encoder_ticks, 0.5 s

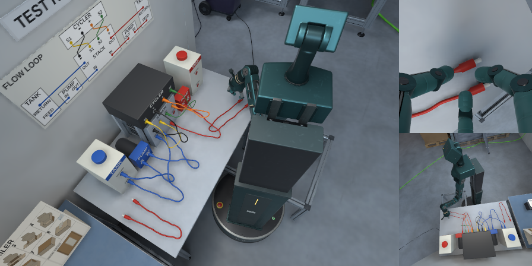R joints -24 14 110 29 -101 117, 439 194 900, 19 -9 -98, 8 -99 11, 30, tips 0 -25 153, 19 11 152, -19 11 152. Torso joints 705. Base. Camera -508 115 2055, 47 18 -86, 25 -97 -6
1772,2205,3301,2379,898,3381,30,0,-25,153,19,11,152,-19,11,152,705,0,0,2048

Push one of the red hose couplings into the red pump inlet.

1772,2205,3301,2379,898,3381,29,0,-24,153,20,11,152,-20,12,153,705,0,0,2048
